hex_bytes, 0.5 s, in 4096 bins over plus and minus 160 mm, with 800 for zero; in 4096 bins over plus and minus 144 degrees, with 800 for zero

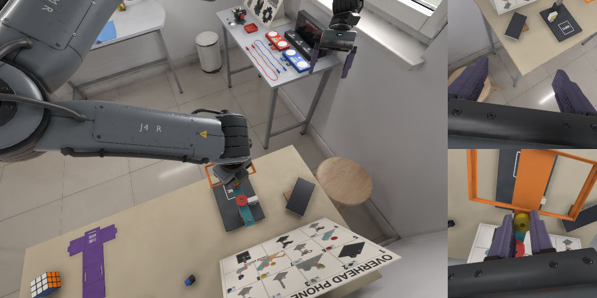R -25 575 229, 0 100 0, 76 0 66, 24. L 303 483 568, -24 69 -69, -94 0 33, 94. Base. Camera 818, -9 86 51, 100 10 0

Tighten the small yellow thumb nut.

8008008008008007D8A36800800800800800800000800800800
